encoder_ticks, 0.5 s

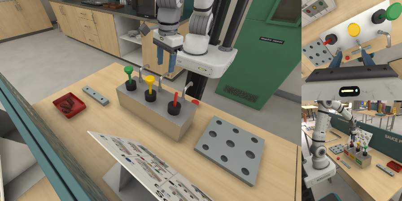R joints -8 14 116 0 51 27, 497 63 282, 0 0 -100, -32 -95 0, 60. Torso joints 580. Base. Camera 903 322 556, -55 -46 -70, -63 78 -2
1954,2203,3364,2046,2624,2353,60,580,0,0,2048

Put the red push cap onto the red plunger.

1819,2082,3527,2047,2583,2348,60,580,0,0,2048
